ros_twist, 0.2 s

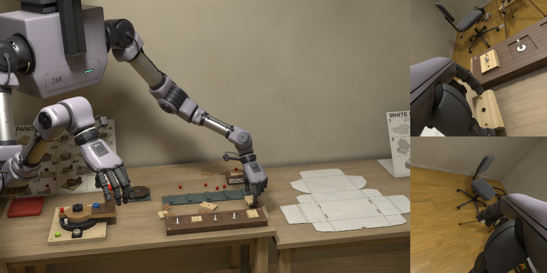R 488 -203 1243, 0 0 -100, 100 0 0, 96, tips 15 -12 123, 26 105 124, 5 106 125, -16 106 122, -40 102 103. L 419 512 880, 1 0 -100, -90 43 -1, 34, tips 14 -12 124, 23 -79 126, 5 -44 67, -11 -40 59, -27 -37 55. Base. Camera 1451 -933 1879, -61 69 -38, 76 65 -2

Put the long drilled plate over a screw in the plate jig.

right_twist: {linear: {x: 0.000, y: 0.000, z: 0.000}, angular: {x: 0.00, y: 0.00, z: 0.00}}
right_gripper: {position: 0.096}
right_thumb: {thumb_x: 0.000, thumb_y: 0.000, thumb_z: 0.000}
right_index: {index_x: 0.000, index_y: 0.000, index_z: 0.000}
right_middle: {middle_x: 0.000, middle_y: 0.000, middle_z: 0.000}
right_ring: {ring_x: 0.000, ring_y: 0.000, ring_z: 0.000}
right_little: {little_x: 0.000, little_y: 0.000, little_z: 0.000}
left_twist: {linear: {x: -0.028, y: -0.067, z: 0.112}, angular: {x: 0.00, y: 0.00, z: -0.06}}
left_gripper: {position: 0.020}
left_thumb: {thumb_x: 0.000, thumb_y: 0.000, thumb_z: 0.000}
left_index: {index_x: 0.000, index_y: 0.000, index_z: 0.000}
left_middle: {middle_x: 0.000, middle_y: 0.000, middle_z: -0.012}
left_ring: {ring_x: 0.000, ring_y: -0.005, ring_z: -0.012}
left_little: {little_x: 0.000, little_y: -0.003, little_z: -0.008}
cmd_vel: {linear: {x: 0.000, y: 0.000}, angular: {z: 0.00}}
